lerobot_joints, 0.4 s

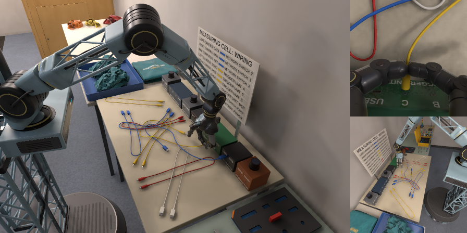R joints 15 58 21 90 -29 43 -82, 767 -14 37, -9 -2 -100, -23 97 0, 0, tips 0 -13 158, 30 95 176, 0 7 160, -30 95 176. Torso joints 605. Base. Camera 413 -843 909, 19 76 -62, 97 -23 1
{"j1.pos": 15.1, "j2.pos": 57.9, "j3.pos": 21.2, "j4.pos": 90.3, "j5.pos": -29.3, "j6.pos": 42.5, "j7.pos": -82.4, "grip.pos": 0, "thumb_x.pos": 0.0, "thumb_y.pos": -13.4, "thumb_z.pos": 157.9, "index_x.pos": 30.3, "index_y.pos": 94.6, "index_z.pos": 176.5, "middle_x.pos": 0.0, "middle_y.pos": 7.1, "middle_z.pos": 160.3, "ring_x.pos": -30.3, "ring_y.pos": 94.7, "ring_z.pos": 176.2, "t1.pos": 604.6, "forward.pos": 0.0, "left.pos": 0.0, "turn_left.pos": 0.0}

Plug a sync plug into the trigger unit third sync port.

{"j1.pos": 15.3, "j2.pos": 57.9, "j3.pos": 21.8, "j4.pos": 89.9, "j5.pos": -29.8, "j6.pos": 43.3, "j7.pos": -84.3, "grip.pos": 0, "thumb_x.pos": 0.0, "thumb_y.pos": -6.7, "thumb_z.pos": 154.2, "index_x.pos": 30.3, "index_y.pos": 95.0, "index_z.pos": 175.9, "middle_x.pos": 0.0, "middle_y.pos": -4.9, "middle_z.pos": 153.1, "ring_x.pos": -30.3, "ring_y.pos": 94.8, "ring_z.pos": 176.2, "t1.pos": 604.7, "forward.pos": 0.0, "left.pos": 0.0, "turn_left.pos": 0.0}
